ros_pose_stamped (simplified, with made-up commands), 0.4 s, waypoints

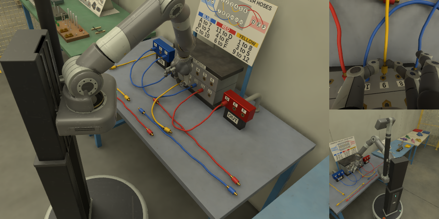R 495 417 88, 3 18 -98, -50 85 14, 5, tips 0 -13 176, 30 93 177, 0 14 176, -30 101 174. Base. Camera 228 -830 1026, 11 73 -67, 99 -10 5
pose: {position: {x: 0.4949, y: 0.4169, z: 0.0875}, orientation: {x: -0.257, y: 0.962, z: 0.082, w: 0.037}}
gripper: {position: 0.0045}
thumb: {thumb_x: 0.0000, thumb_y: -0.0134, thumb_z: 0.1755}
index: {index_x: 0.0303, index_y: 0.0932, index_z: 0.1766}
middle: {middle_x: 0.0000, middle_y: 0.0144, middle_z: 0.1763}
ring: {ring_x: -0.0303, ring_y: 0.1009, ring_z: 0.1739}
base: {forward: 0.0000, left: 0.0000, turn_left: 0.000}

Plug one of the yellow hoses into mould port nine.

pose: {position: {x: 0.5050, y: 0.4213, z: 0.0878}, orientation: {x: -0.245, y: 0.965, z: 0.082, w: 0.037}}
gripper: {position: 0.0000}
thumb: {thumb_x: 0.0000, thumb_y: -0.0010, thumb_z: 0.1700}
index: {index_x: 0.0303, index_y: 0.0925, index_z: 0.1769}
middle: {middle_x: 0.0000, middle_y: -0.0011, middle_z: 0.1699}
ring: {ring_x: -0.0303, ring_y: 0.0992, ring_z: 0.1749}
base: {forward: 0.0003, left: 0.0000, turn_left: -0.001}
